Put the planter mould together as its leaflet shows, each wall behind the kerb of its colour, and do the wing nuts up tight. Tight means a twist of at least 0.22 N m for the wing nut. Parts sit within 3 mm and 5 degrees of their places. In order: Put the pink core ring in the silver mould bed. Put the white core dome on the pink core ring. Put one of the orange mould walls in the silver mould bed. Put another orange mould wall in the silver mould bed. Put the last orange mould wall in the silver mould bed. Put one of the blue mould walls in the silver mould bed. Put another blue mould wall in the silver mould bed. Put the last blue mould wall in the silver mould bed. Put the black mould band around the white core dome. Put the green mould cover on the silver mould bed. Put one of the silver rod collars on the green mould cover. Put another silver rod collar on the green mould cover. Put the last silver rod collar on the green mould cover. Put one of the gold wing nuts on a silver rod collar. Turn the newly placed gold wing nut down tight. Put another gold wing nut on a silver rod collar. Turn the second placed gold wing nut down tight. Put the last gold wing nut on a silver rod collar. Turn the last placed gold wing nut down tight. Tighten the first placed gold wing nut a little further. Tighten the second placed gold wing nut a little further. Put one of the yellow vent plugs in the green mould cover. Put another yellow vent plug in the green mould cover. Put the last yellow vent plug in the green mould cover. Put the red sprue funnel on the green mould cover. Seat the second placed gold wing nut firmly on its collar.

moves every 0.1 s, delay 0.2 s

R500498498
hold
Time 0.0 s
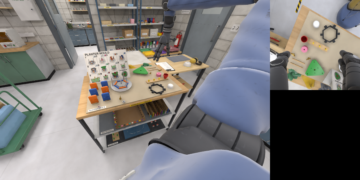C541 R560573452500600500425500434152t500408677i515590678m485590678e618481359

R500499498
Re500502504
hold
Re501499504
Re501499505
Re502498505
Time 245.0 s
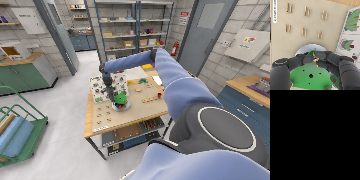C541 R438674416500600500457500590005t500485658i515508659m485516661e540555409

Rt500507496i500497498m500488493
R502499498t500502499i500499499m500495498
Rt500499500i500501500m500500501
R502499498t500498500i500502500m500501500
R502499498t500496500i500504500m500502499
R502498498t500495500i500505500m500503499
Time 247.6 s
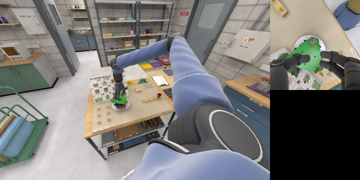C541 R465662411499600501475501403026t500475658i515524660m485524660e565536406

R517508495500482500500
R511511497500492500500
R505512498
R501506498
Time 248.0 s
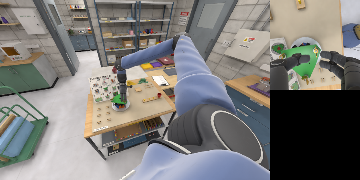C541 R472665410500600501509501400026t500475658i515524660m485524660e571536404

hold
hold
hold
hold
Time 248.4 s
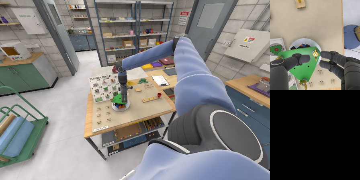C541 R473667409500600501509501400026t500475658i515524660m485524660e572537404

hold
R499505499500493500500
R499512499500486500500
R500514499500490500500
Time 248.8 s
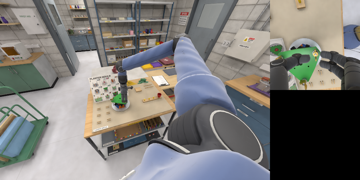C541 R472668410500600501513501401026t500475658i515524660m485524660e571538405

R500512499
R500510498
R500507498e498502501
hold
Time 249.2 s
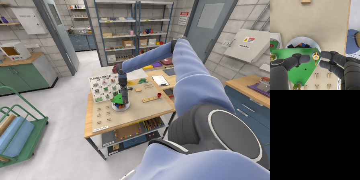C541 R472674410500600500522500402026t500475658i515524660m485524660e569540405

hold
hold
R500499499
hold
hold
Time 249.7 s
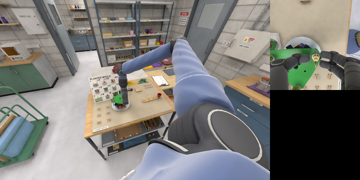C541 R472675410500600500521500402026t500475658i515524660m485524660e569541405

R500498498t500504500i500495500m500495500
hold
Rt500504500i500495500m500495500
Rt500503500i500495500m500495500
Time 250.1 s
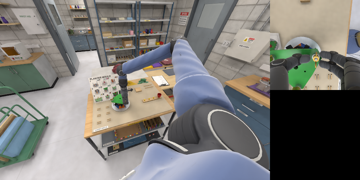C541 R472675410500600500521500402019t500478658i515520660m485520660e569541405

Rt500503500i500495500m500495500
Rt500503500i500495500m500495500
Rt500504500i500495500m500495500
Rt500504500i500495500m500500501
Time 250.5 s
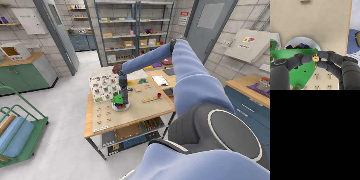C541 R472675410500600500521500402011t500481659i515515660m485515660e569541405

Rt500499500i500499500m500499500
Rt500503498i500497498m500496498
Rt500508495i500493496m500492496
Rt500512493i500490494m500490494
Rt500510494
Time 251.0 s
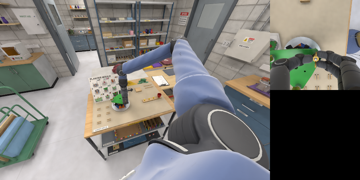C541 R472676410500600500521500402006t500484658i515513660m485513660e569541405

Rt500511494i500489494m500489494
Ri500489495m500489495
R500498499500499500500
hold
hold
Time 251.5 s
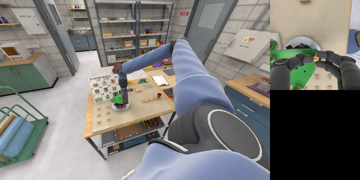C541 R472676410500600500522500402005t500485658i515512660m485513660e569541405

R500498499500520500500
R501498499500540500500
R501499499500547500500e503508500
R501499499500548500500
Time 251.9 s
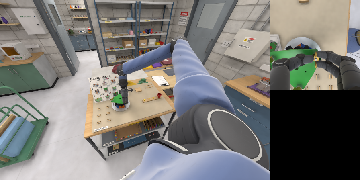C541 R473675410499600500502500400005t500485658i515511660m485513660e571543405

R501499499500548500500
R501499499500548500500e502507500
R501499499500548500500t500510495i500491495m500488493
R501499498499548500500
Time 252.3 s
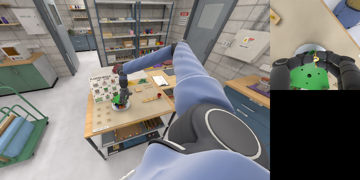C541 R473676410499600501436500423004t500485658i515511660m485514660e572546405

R501499498499548500500e503507499
R501499498500548500500
R501498498500538500500
R501499499499519500500
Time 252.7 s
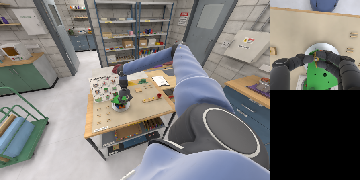C541 R473675409499600501401500484004t500485658i515510660m485515660e573547405

Ri500493496m500485493
hold
hold
R501499499500520500500e501502500
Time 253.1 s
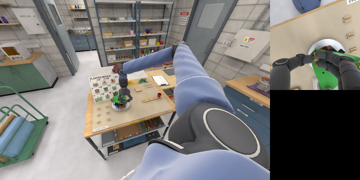C541 R473675409499600500400499509004t500485658i515509660m485515661e573548405

R501499498500537500500
R501499499500528500500
R502499499i500494495m500484491
R502499499500503500500
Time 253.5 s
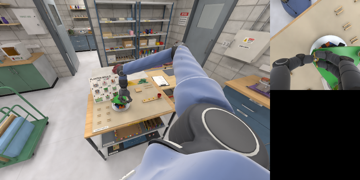C541 R473676409500600500409500542004t500485658i515509660m485516661e573550405

hold
R502499499500504500500
R502499499500516500500
R501499499500526500500
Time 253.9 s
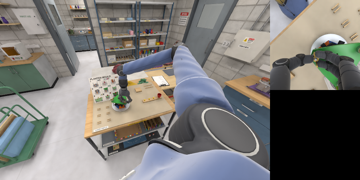C541 R473676409500600501410500543005t500485658i515509660m485516661e573550405

R502499499500520500500
R502499499
hold
hold
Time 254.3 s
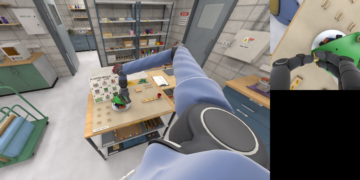C541 R473676408500600500423500564005t500485658i515509660m485516661e573552405

R502499499500514501500
R502499498500523501500e503502499
R502499498500517500500
hold
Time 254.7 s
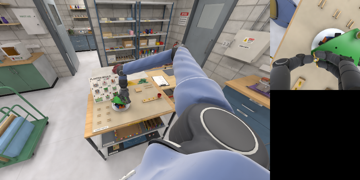C541 R473677408500600500434500575005t500485658i515508659m485517661e574553405

R502500499500503500500t500509495i500496497
hold
hold
hold
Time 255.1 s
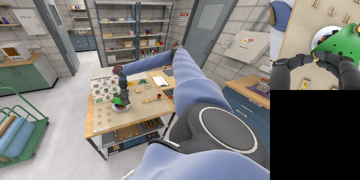C541 R473678409500600500438500578005t500485658i515508658m485517661e573554405

hold
Ri500497499m500482490
hold
hold
hold
Rm500482489
hold
hold
hold
hold
hold
hold
Rt500510496i500498500
hold
hold
Rm500481488
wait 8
R502500498500517500500
R502500498500530500500i500499500m500481487
R502500498501523500500
